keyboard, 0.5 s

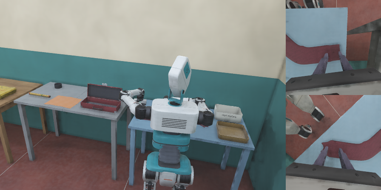R 257 1053 1715, 0 100 0, -44 0 90, 46. L 18 1054 1886, 0 100 0, -99 0 11, 45. Base. Camera 1895, 2 40 91, 100 -5 0

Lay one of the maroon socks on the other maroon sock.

R> f29 s1 L> f29 s1 x1
